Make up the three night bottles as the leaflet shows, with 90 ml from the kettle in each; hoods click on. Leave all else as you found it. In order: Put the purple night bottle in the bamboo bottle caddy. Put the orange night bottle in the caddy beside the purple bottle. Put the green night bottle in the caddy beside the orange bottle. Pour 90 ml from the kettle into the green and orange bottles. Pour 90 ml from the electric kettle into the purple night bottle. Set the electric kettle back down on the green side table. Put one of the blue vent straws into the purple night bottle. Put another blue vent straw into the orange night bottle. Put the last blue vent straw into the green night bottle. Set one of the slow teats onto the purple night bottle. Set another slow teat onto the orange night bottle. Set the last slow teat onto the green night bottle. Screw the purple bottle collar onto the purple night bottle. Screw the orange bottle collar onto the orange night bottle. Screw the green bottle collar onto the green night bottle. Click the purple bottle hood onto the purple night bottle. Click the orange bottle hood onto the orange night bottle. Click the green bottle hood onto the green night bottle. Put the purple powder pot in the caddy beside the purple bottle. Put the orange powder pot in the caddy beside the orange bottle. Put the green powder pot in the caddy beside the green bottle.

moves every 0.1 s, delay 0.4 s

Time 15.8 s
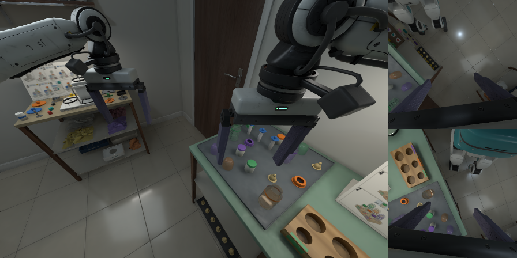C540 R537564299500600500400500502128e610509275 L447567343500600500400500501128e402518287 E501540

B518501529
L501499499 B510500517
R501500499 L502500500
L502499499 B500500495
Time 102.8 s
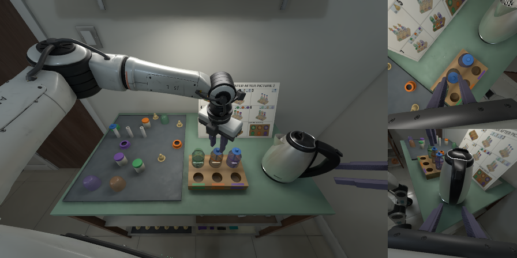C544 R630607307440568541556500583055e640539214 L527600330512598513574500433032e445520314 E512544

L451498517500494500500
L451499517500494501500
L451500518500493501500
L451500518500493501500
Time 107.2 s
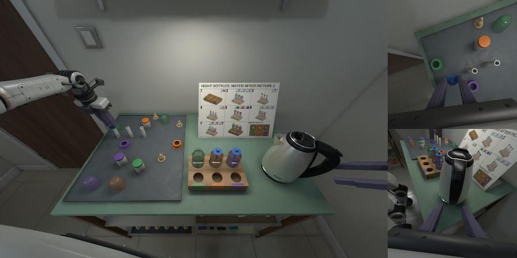C544 R630607307440568541556500583055e640539214 L395613377503599517598500481032e388533291 E512544

L500500500500500500497
L500492500
L500477500
L500465500
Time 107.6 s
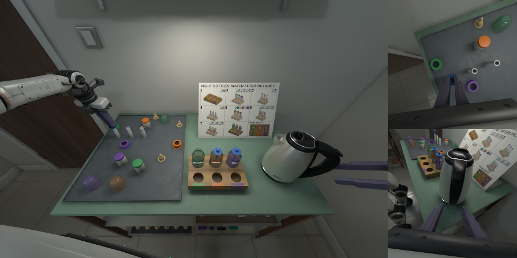C544 R630607307440568541556500583055e640539214 L396613377503599517598500481012e388533291 E512544

L500459500
L503463499
L507474497
L516484493
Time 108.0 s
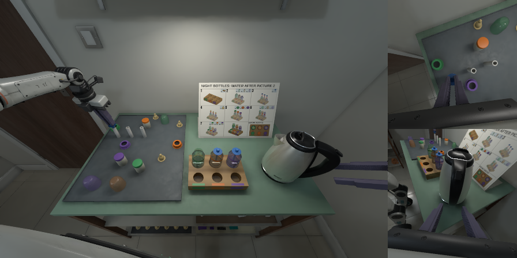C544 R630607307440568541556500583055e640539214 L396609376503599517598500481012e388531291 E512544

L528489488
L539492484e496493494
L545493481e497494495
L547494480500501500500e500494499
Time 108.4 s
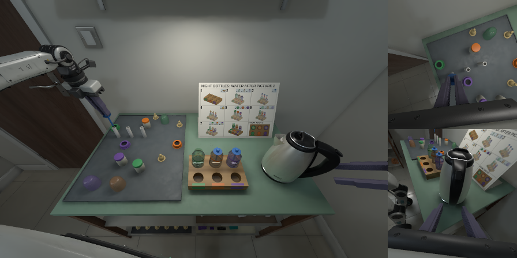C544 R630607307440568541556500583055e640539215 L397593376503598517598500481012e387527290 E512544

L547495480
L548496480499501499500
L548496480499502499500
L548495480
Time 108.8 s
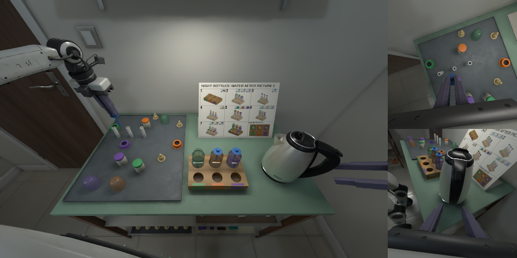C544 R630607307440568541556500583055e640539215 L411589371503598517598501481012e385524287 E512544

L548495480
L548496480500501499500e515490512
L547496480
L547496480499502500500
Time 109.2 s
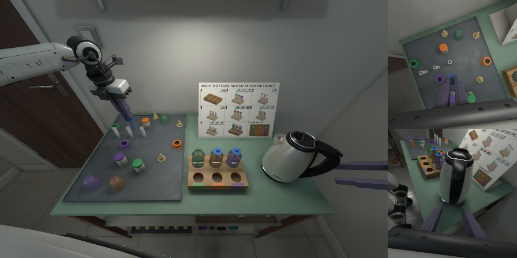C544 R630607307440568541556500583055e640539214 L435587360503598517598501479012e387522289 E512544

L548497480
L548497480500501499500
L548497480500501499500e529489515
L547497480e533488515
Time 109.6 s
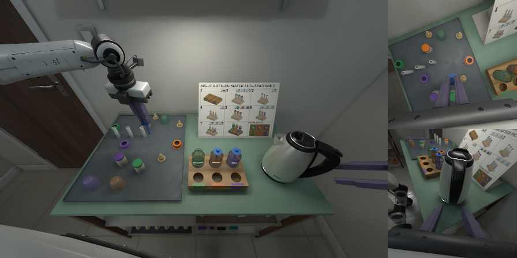C544 R630607307440568541556500583055e640539214 L453585353503598518598501478012e394518294 E512544

L547498480500501500500e534490514
L546498481e535493513
L544499482500501499500e535494511
L540501483e533495508
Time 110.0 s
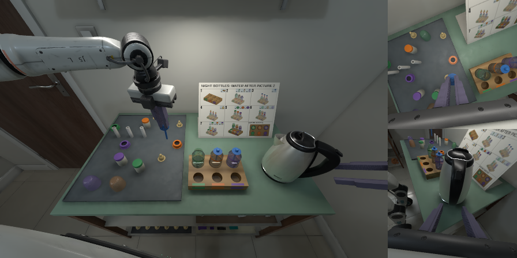C544 R630607307440568541556500583055e640539214 L475584344504598517597500477012e406514301 E512544

L535502485500501499500
L524501490
L510501496
hold
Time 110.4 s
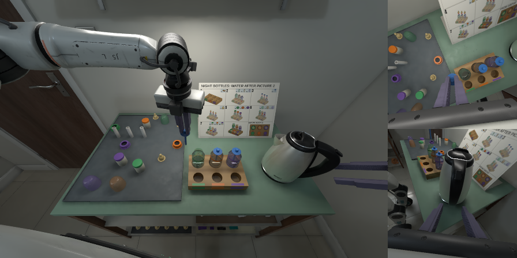C544 R630607307440568541556500583055e640539214 L498583334504598517597501475012e422510307 E512544

hold
L500500500
L500503500
L500510500
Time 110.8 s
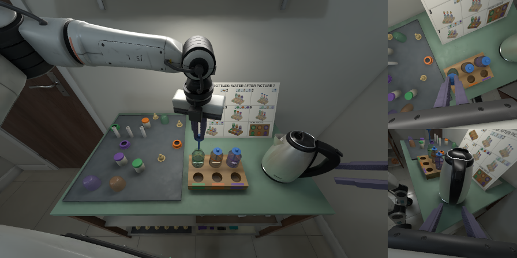C544 R629607307440568541556500583055e640539214 L509583330504598517597500474012e431509309 E512544

L499519500
L499527500
L500532500
L500533500
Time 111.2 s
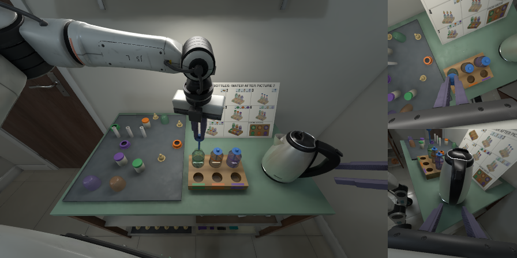C544 R630607307440568541556500583055e640539214 L509584330505598517597500474012e431509309 E512544

L500528500
L500519500
L500510500500500500500
L500504500
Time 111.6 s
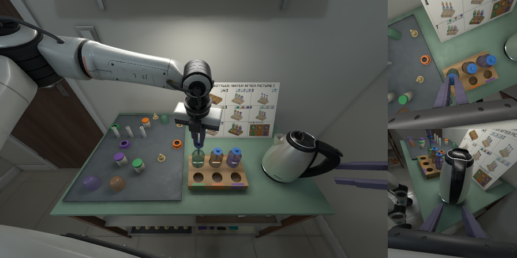C544 R630607307440568541556500583055e640539214 L508593330505598517597500474012e432514311 E512544

hold
hold
L500501500500500500532
hold
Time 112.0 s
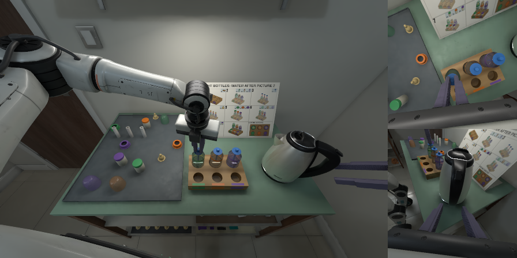C544 R630607307440568541556500583055e640539214 L508604330505598517597500474012e433519312 E512544

hold
hold
hold
L500499500
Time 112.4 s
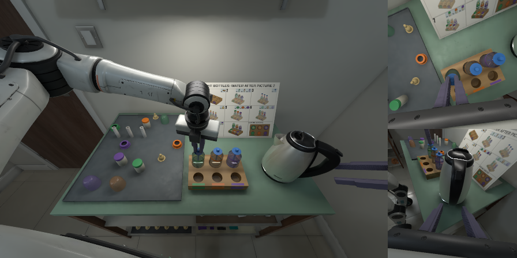C544 R630607307440568541556500583055e640539214 L508604330505598517597500474012e433519313 E512544

L500494500
L499484499
L494482499
L487488500e487492496
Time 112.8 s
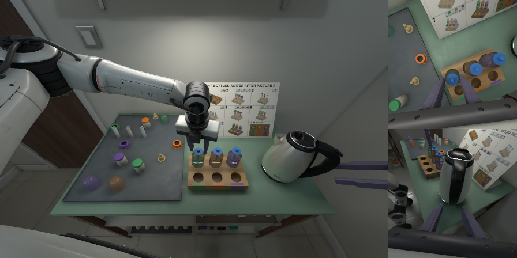C544 R630607307440568541556500583055e640539214 L508604330505598517597500474044e433519312 E512544

L477496502500501500500e478495494
L466503504500502500500e468501492
L459510506499503500500e462507490
L457517508499503500500
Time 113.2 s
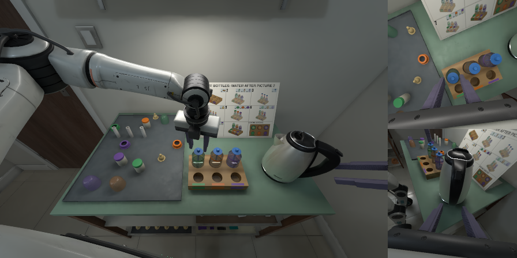C544 R630607307440568541556500583055e640539214 L508600329505598517597500474044e431517312 E512544

L458523509500503500500
L460527510500504501500
L463528511500504501500
L466528510500503500500
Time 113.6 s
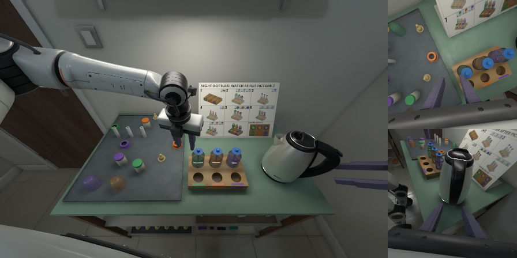C544 R630607307440568541556500583055e640539215 L493600331505598517596500472044e417517308 E512544

L470526508500502500500
L475523507e488507492
L483517506501501501500
L493507503
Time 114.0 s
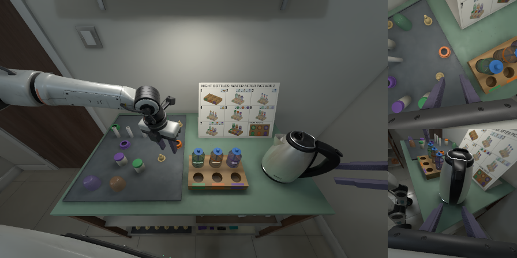C544 R630607307440568541556500583055e640539214 L478610335506599516594500467044e403524302 E512544

L498501500500500500500
hold
hold
L501509501
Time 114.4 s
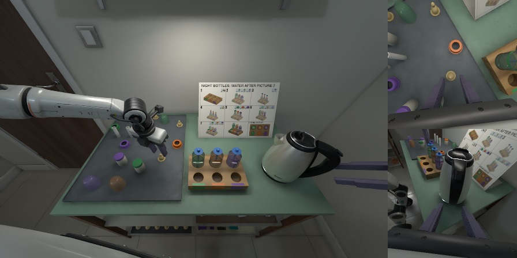C544 R630607307440568541556500583055e640539214 L465621338506599516593500464044e397528298 E512544

L501518502
L500520502
L499517502
L499515502
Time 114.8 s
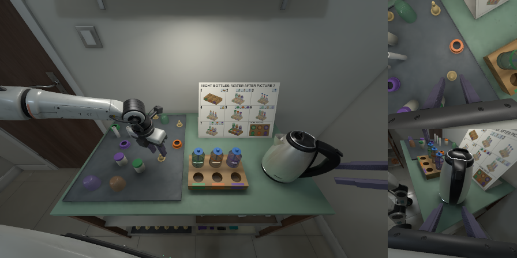C544 R630607307440568541556500583055e640539214 L464622339506598516593500464044e396528298 E512544

L500512502
L500507500
L500502500
hold
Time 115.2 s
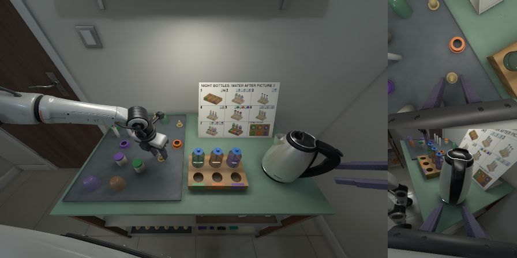C544 R630607307440568541556500583055e640539214 L464630339506599516593500464044e398532300 E512544

hold
L500500500500500500479
hold
hold
